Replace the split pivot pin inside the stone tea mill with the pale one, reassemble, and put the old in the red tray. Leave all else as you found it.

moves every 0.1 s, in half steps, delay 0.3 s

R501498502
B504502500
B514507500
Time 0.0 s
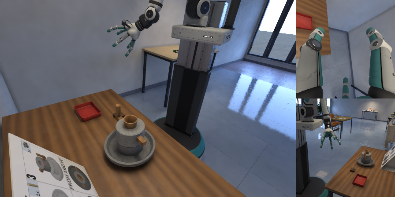C530 R455542506424564515518498598158t500410647i585472647m553573647r447573647l415472647e537408515

B526513500
B535518501
B539520501
R500500497 B537520500
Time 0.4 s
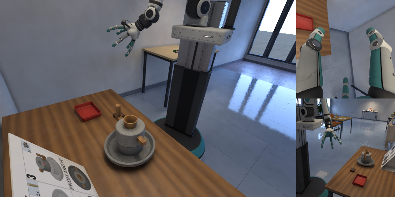C530 R454542501424564515518498598158t500410647i585472647m553573647r447573647l415472647e536408508

B530516500
B518509501
hold
hold
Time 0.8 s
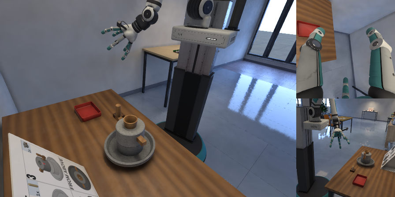C530 R452542482424564515517497598158t500410647i585472647m553573647r447573647l415472647e534408491

hold
hold
hold
hold
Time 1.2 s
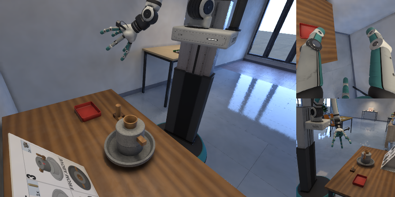C530 R452542482424564515517498598158t500410647i585472647m553573647r447573647l415472647e534408490

hold
hold
R506504488506488498500t500501500i499500500m499499500r501499500l501500500
R512508473513474495500t500504500i496501500m497496500r503496500l504501500
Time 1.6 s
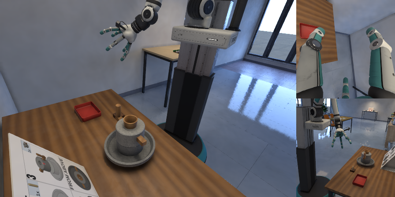C530 R451542481424564515517498598158t500410647i585472647m553573647r447573647l415472647e534408489

R517514456521462491500t500508500i493502500m496494500r504494500l507502500
R521516446527452492500t500510500i491503500m495492500r505492500l509503500
R523520439529446492500t500503501i494502502m497495502r503495502l506502502
R523520439529444492500t500515503i477508504m486481504r514481504l523508504
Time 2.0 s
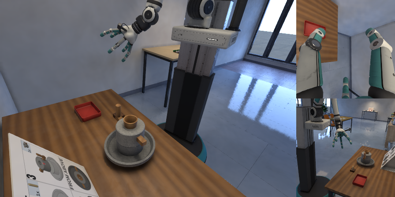C530 R453544475425565508500488599154t500414647i581473647m550569647r450569647l419473647e534408488

R523520439529444492500t500498499i500500499m499500499r501500499l500500499
R525520437529444495500t500499499i502500498m501501498r499501498l498500498
R523520436529444498500t500496499i504499498m503504498r497504498l496499498
R523520436527444499500t500517501i478507500m487481500r513481500l522507500
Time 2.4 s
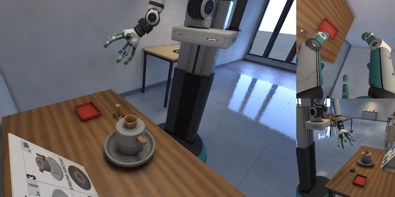C530 R458549461429570493460467586126t500426649i566479650m541556650r459556650l434479650e533410484

R523520436526444500500t500501499i502499499m501502499r499502499l498499499
R523520436527442502500
R521520436527442505500t500491498
R523520436526442507500
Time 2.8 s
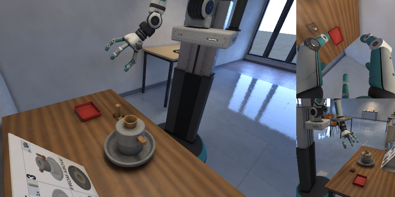C530 R464554446435573480430452553115t500431648i560480649m538551649r462551649l440480649e532412479

R523520436525444509500
R524520433525444509500
R524520433523442510500
R524520433523442513500
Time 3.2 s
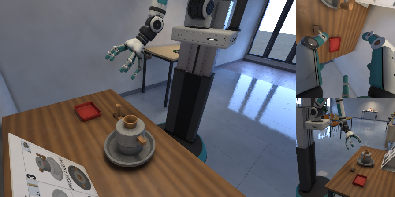C530 R468558431442575469419442509140t500422646i574476647m546563647r454563647l426476647e531415473

R525522432522444516500
R526522429521444517500
R526522429521444517500
R526524426522444516500
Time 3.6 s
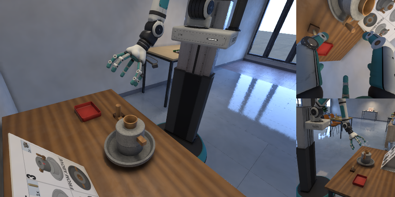C530 R474564415450577460431437464140t500422646i574476647m546563647r454563647l426476647e530420466

R527528421526444507500
R525530419532448498500
R522528424540458486500
R521528433546468477500
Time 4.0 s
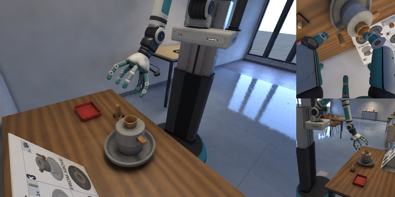C530 R480570398461580455461441429140t500422646i574476647m546563647r454563647l426476647e530426458

R517524444546480471500
R516522452547488469500
R511518466539494472500
R507514477531496478500
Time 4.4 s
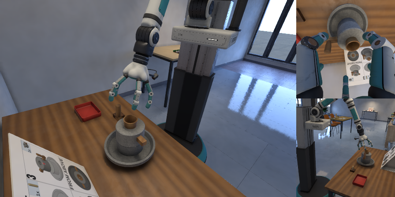C530 R485577383483596476475472407140t500422646i574476647m546563647r454563647l426476647e529435448

R504506489519498488500
R502500499508500494500
hold
hold
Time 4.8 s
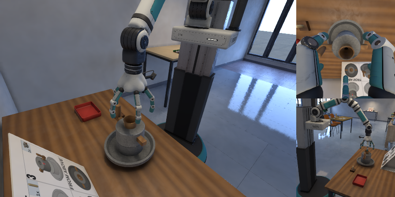C530 R487580378499600499476499403140t500422646i574476647m546563647r454563647l426476647e527447441

hold
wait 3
R501496504
hold
hold
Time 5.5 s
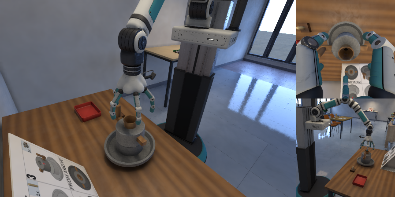C530 R487580378500600500476500403140t500422646i574476647m546563647r454563647l426476647e527448441

hold
R496518498
R492540493
R493564495
R497574500
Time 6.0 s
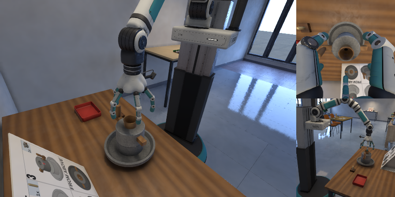C530 R487580378500600500476500403140t500422646i574476647m546563647r454563647l426476647e527449440

R500570503
R500558503t500504500i498501500m499498500r501498500l502501500
R500548503t500506500i495502500m497496500r503496500l505502500
R500538503m497496500r503496500
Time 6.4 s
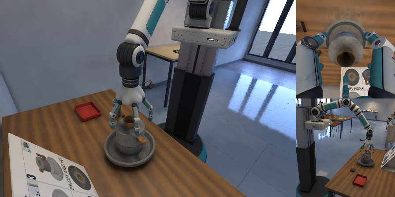C530 R486595377501600500476501403140t500422646i574476647m546563647r454563647l426476647e524460436

R500520503t500500501i499500500m499499500r501499500l501500500
Rt500508501i486504501m491488501r509488501l514504501
Rt500498500i498500500m499499500r501498500l502500500
Rt500501500i498501500m499498500r501498500l502501500
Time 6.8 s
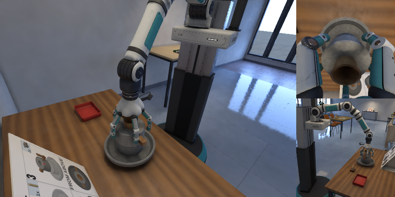C530 R486605377500600500476500403131t500427646i570477647m543560646r457560646l430477647e523467435

Rt500501499i500500499m500500499r499501499l500500499
Rt500507500i495502500m497495500l505502500
Rt500510500i491503500m495492500r500501500l509503500
Rt500511500i490503500m497496500r500501500l510503500
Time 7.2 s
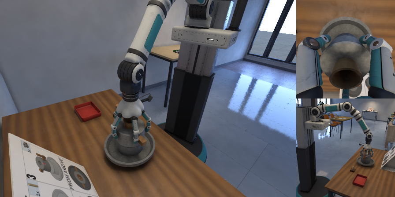C530 R486605377500600500476500403125t500428647i566478647m541556647r459556647l434478647e523467435

Rt500509500i501500500m500501500l500500499
Rt500510499i480506498m487482498r514481499l520506498
Rt500524497i461512492m475465492r525464493l539512492
Rt500535492i447516483m467454482r532455485l551516483
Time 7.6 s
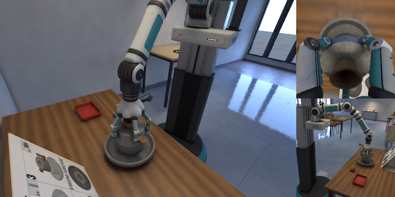C530 R486605377500600500476500403116t500436647i562480647m538553647r459556647l439480647e523467435

Rm468456483r531458486
Ri449517483
Rr532460486l549517484
Ri449516484
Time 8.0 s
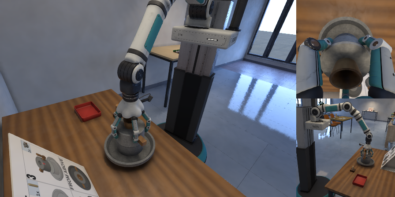C530 R486605377500600500476500403111t500437646i561481646m537551647r461552647l441480646e523467435

R500494503
R500478503
R498456501
R499428498r532457485
R505412496
R538416483500492500500
R572440466500484500500
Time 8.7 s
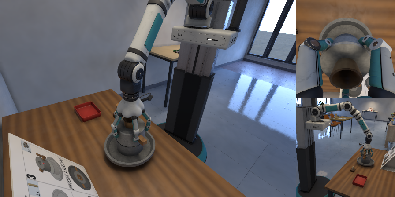C530 R486602377501600500476500403111t500438646i561481647m538551647r462552647l441481646e524462436

R595466456501482502500
R599486455501480502500
R598492456500480500500
R596492458499480498500
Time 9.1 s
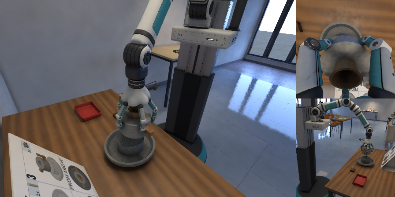C530 R496589372500600500483500401111t500438646i561481647m537551647r461552647l441480646e532453435

R596492458499480498500
R596496457500480500500
R590508460500482500500
R581526464497484500500
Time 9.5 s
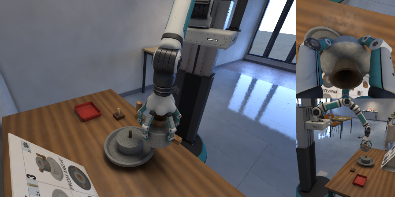C530 R518590362500600500498500400111t500438646i561481647m537551647r461552647l441480646e544455429

R565546472497486500500
R550560479500490500500
R531570488500494500500
R516572495
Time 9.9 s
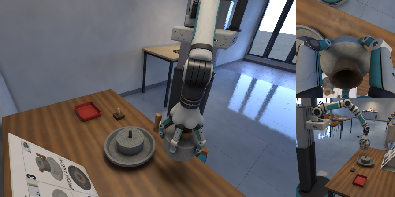C530 R537597353500600500511500401111t500438646i561481647m537551647r461552647l441480646e553464424

R504560499
R500542503
R498516501
R500498503
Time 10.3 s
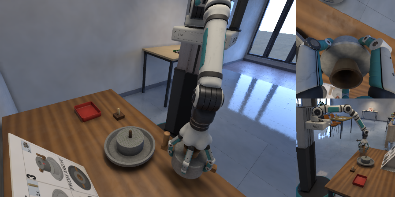C530 R543615350500600501515501401111t500438646i561481647m537551647r461552647l441480646e555480420

hold
hold
hold
hold
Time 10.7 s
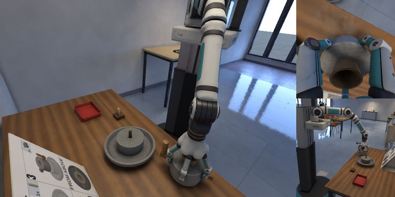C530 R543621349500600500515500401111t500438646i561481647m537551647r461552647l441480646e555484420

hold
hold
R500484503
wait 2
R500484503
hold
R498486501
R498494501
R500502503
R501508504
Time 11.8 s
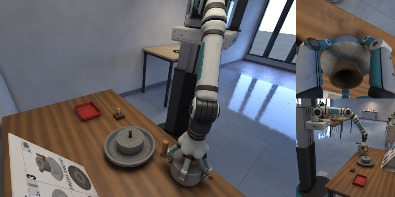C530 R543620350500600500515500401111t500438646i561481647m537551647r461552647l441480646e555484420

R500504503
R500496503
hold
hold
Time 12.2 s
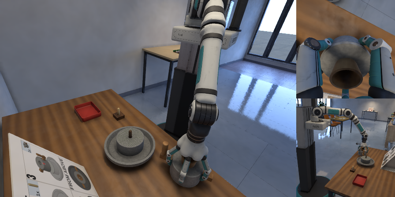C530 R543624350500600500515500401111t500438646i561481647m537551647r461552647l441480646e555488420

R498500501t500526496i460513491m475466491r525467492l539513491
Rt500509499i486505499m491488499r509488499l514505499
R500500503t500501500i500501500m500501500r500501500l500501500
Rt500500501i500501500r500501500l499500500
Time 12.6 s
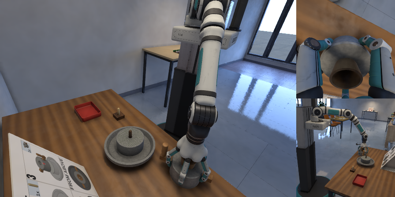C530 R543625350500600500515500401111t500437646i561480646m538551647r462551647l441480646e555489420

Rt500500501i500501500m500501500r499501500
Rt500501500i500501500m500501500l500501500
Rt500499499i501500500m501503500r498503500l498500500
Rt500495499i505499500m503506500r496506500l493499500
Rt500491500i509497500m505508500r495508500l488498500
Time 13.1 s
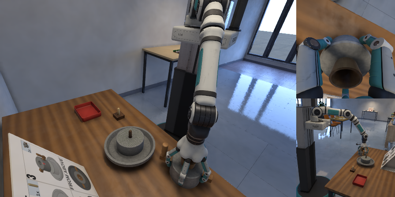C530 R543625349500600500515500401116t500433647i564479646m539552647r460553647l439479646e555489420

R501502507t500488500i511497500m506509500r494509500l488497500
Rt500492500i507498500
Rt500497500i503499500r498503500l497499500
Rm501501500
Rr501500500
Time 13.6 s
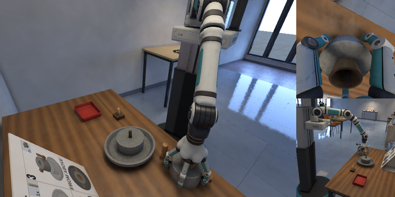C530 R543625349500600500515500401137t500423646i573476646m544561647r454562647l428477647e555489420

hold
R501500504
hold
hold
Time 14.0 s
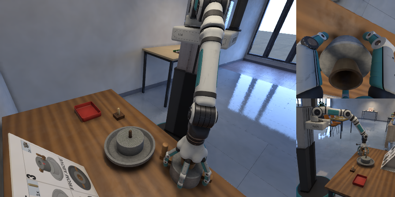C530 R543625350500600500515500401141t500422646i575476646m546563647r454563647l426476647e555489420

R500496503
hold
R500482503
R500458503
R497428502t500504500i496501500m498497500r501498500l503501500
R495406504t500507500i493502500m496495500r503495500l507502500
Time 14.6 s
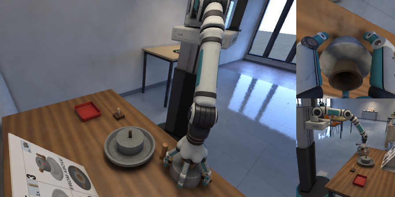C530 R543625350500600500515500401141t500422646i575476646m546563647r454563647l426476647e555488420

R480400510500502500500t500510500i490503500m494492500r505493500l510503500
R454410526500508500500t500510500i489503500m494491500r506491500l511503500
R428432538502514499500i489503500m493491500r507491500l511504500
R411456545502518499500t500505500i489504500m493491500r507491500l511504500
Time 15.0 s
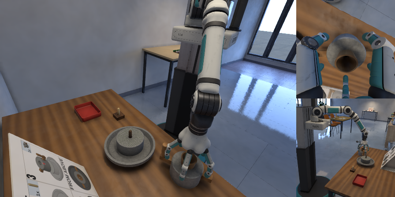C530 R543609350500600500515500401132t500427646i570477646m543560647r456561647l430477647e555471422

R403478548500520500500t500505500i489504500m493490500r507491500l511504500
R401492549500520500500t500506500i489504500m493490500r507491500l511503500
R401496549500520500500t500507500i489504500m493490500r507491500l511503500
R400498551501520502500t500508500i489504500m493490500r507490500l511504500
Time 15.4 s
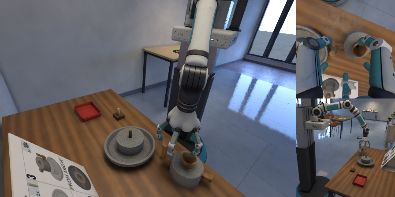C530 R526597358500600500504500400109t500435646i557481646m536549647r464550647l443482647e545460427

R400498551501520502500t500509500i489504500m493490500r507490500l511504500
R400498551500520500500t500510500i489503500m493490500r507490500l511504500
R412498544500518500500t500511500i489503500m493490500r507490500l512504500
R433498535500514500500t500511500i489503500m493490500r507490500l512504500
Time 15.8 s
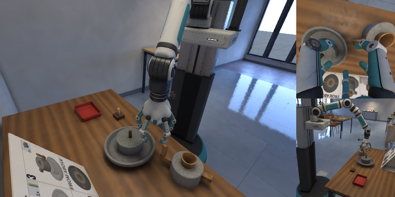C530 R505597368500600500489500401085t500444646i545486647m527538647r472539647l456486647e533459432

R459498522501510502500t500511500i489504500m493490500r507490500l512504500
R480498510t500511500i489504500m495494500r507490500l507502500
R494498505t500511501i495502500m496495500r504495500l505502500
Rt500511501i495501500m497497500r503496500l504501500
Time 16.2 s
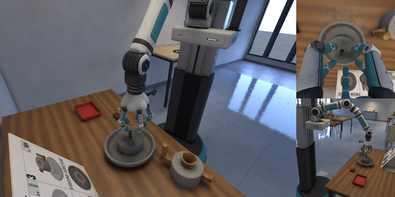C530 R488597376501600500477500403057t500457646i532490647m519526647r480528647l469490647e525460436

Rt500506500i498500499m499498499r502498499l502500499
Rt500508496i486504494m492488494r509488494l514504494
Rt500503500i499500500m500499500r501499500l501500500
Rt500504499i497501499m498497499r502496498l503501499
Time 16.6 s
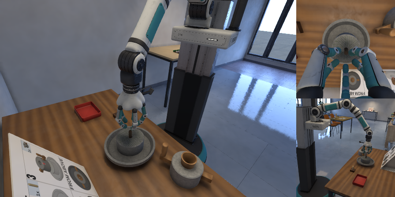C530 R486597377500600500476500403038t500471647i524492647m515521647r485521647l476492647e524460436

Rt500511495i488504493m492490493r507489492l512504493
R500498500t500501500i504499501m502503501r497503501l497499501
Rt500498502i506498503r496506503
Rl490497505
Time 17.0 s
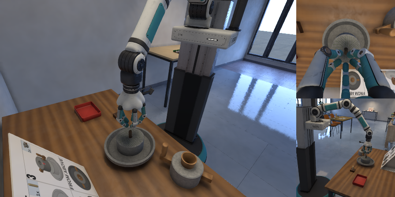C530 R486597377500600500476500403026t500476646i519494645m512516645r489516645l481494645e524460436

hold
hold
R498512501
R498530501
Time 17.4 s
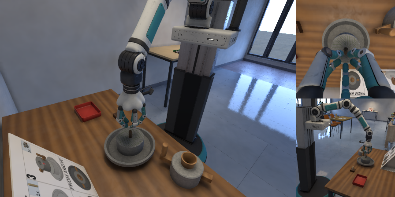C530 R486597377500600500476500403030t500476647i522493646m513518646r487518646l478493646e525460436

R498542501
R498544501t500502500i498501500m500499500r501499500l501500500
R500540503t500505500i495502500m498497500r503496500l504502500
R500532503t500505500
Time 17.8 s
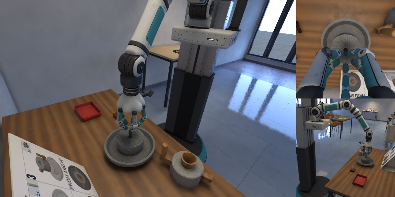C530 R486601377500600500476500403031t500476647i523492647m514519646r486519646l477493646e524465435

R500518503t500504500m497497500r503496500l505502500
Rt500502499i497501499m498498499r502498499l503501499
Rt500506497i492503496m495494497r505494496l508502496
Rt500502500i498501500m499499500r501498500l502500500
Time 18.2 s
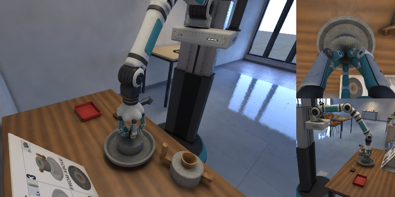C530 R486609376500600500476500403024t500481647i519494647m512517646r488516647l480494647e523471434

Rt500503501i497501501m499498501r501498501l503501501
Rt500502502i499500502m500499502r500499502
Rt500504501i496501501m498498501r502497501l503501501
Rt500505500i495501500m497496500r503496500l505501500
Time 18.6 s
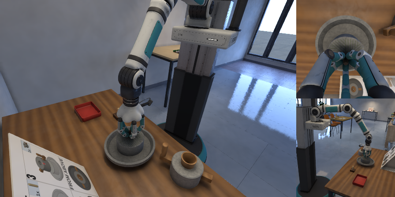C530 R486610377500600500476500403015t500485646i514496645m509513645r491512645l485495645e523471434

Ri494502500m497496500r502498500l505501500
Rt500501499i499500499m498497500r500500499l501500499
Rt500506496i492502495m496495496r505494495l507502495
Rt500510494i487504491m493490492r508488492l512504492
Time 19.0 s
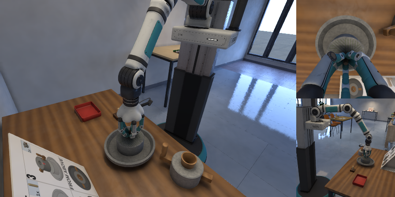C530 R486610377500600500476500403012t500487648i513496648m508512647r492511648l487496647e523471434

Rt500513493i483505489m491487490r511485490l516505490
hold
Rr510487491
Rm491488491
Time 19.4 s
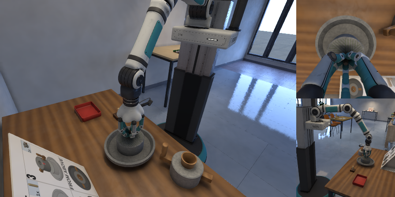C530 R486610377500600500476500403009t500488647i511496647m508511646r492511646l488496646e523471434

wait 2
R501480502
R500460503
R495444507
R484442512500504500500
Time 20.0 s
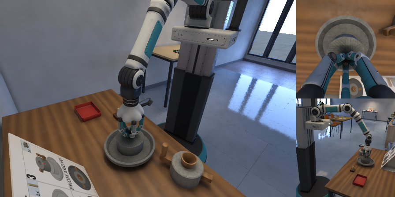C530 R486609377500600500476500403009t500489647i511496647m508510646r492511647l488496646e523470434

R459456532500510500500
R435476553499516498500
R421492562499518498500
R420500563500518500500
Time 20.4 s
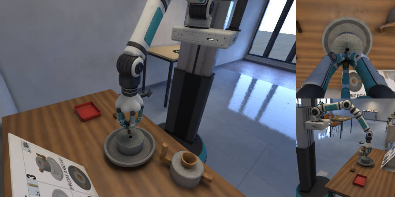C530 R482598379499600500472500404009t500489647i511496647m508510646r492511647l488496646e522461438

R421504565502518499500
R421504565500518500500
R421506562501518502500
R423512560501518502500
